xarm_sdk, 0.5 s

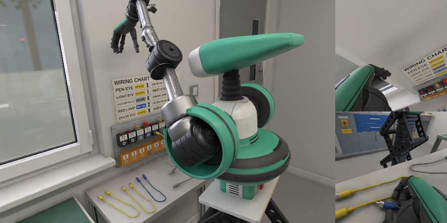R 321 -472 0, -43 -25 -87, -50 87 0, 12, tips 17 28 107, 17 67 108, 6 44 75, -10 40 66, -21 39 59. L 515 -20 690, 3 0 -100, -100 0 -3, 96, tips 15 12 123, 21 -106 124, 4 -106 125, -13 -107 122, -28 -104 102. Base. Camera -227 649 666, 60 -75 -27, -79 -61 -5
right.set_servo_cartesian([320.9, -471.5, -0.5, -179.8, -29.9, -150.0])
right.set_gripper_position(110)
right.move_thumb(17.3, 27.9, 106.6)
right.move_index(17.3, 66.7, 107.6)
right.move_middle(6.1, 43.8, 74.5)
right.move_ring(-9.9, 39.9, 66.0)
right.move_little(-21.1, 38.8, 59.3)
left.set_servo_cartesian([514.7, -19.7, 690.1, -178.1, -0.1, -90.2])
left.set_gripper_position(850)
left.move_thumb(15.0, 12.0, 123.1)
left.move_index(21.1, -105.6, 124.2)
left.move_middle(4.0, -106.2, 125.3)
left.move_ring(-12.6, -106.9, 121.5)
left.move_little(-28.2, -104.4, 102.2)
base.move(0.0, 0.0, 0.0)

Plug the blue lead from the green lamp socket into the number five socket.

right.set_servo_cartesian([323.3, -477.9, 0.5, -179.8, -29.9, -150.0])
right.move_thumb(17.3, 27.8, 106.6)
right.move_index(17.7, 66.8, 108.0)
right.move_middle(6.1, 43.9, 74.6)
right.move_ring(-10.0, 40.2, 65.5)
right.move_little(-21.3, 39.3, 59.0)
left.set_servo_cartesian([514.6, -19.7, 690.2, -178.1, -0.1, -90.2])
